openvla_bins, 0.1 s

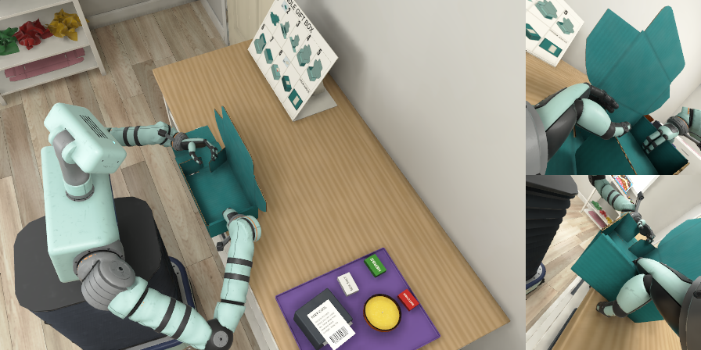R -102 164 1481, -3 48 88, -37 -82 44, 40, tips 13 13 104, 17 66 105, 4 66 105. L -189 -50 1541, 41 78 -48, -91 40 -13, 31, tips 17 -19 104, 18 -62 105, 5 -63 105. Base. Camera 2202, 1 -54 -84

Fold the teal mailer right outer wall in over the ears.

128 128 128 128 128 128 127 128 128 128 128 128 128 128 128 128 129 126 126 128 128 128 116 128 128 128 128 128 128 128 128 128 128 128 128
